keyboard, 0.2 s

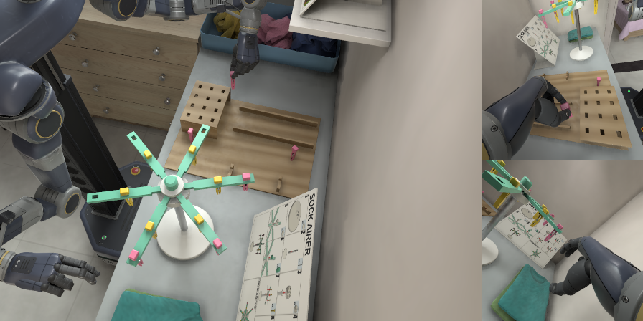R -331 839 189, 56 81 -17, 82 -57 1, 70, tips 15 4 125, 24 89 126, 6 89 125, -10 40 66, -21 39 60. L 2 897 876, -33 94 -7, -20 1 98, 4, tips 15 -33 124, 16 -58 126, 7 -44 65, -10 -42 58, -21 -41 52. Base. Camera 1893, 3 86 51, 100 -3 0

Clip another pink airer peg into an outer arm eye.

L> a15 r31 s24 x4
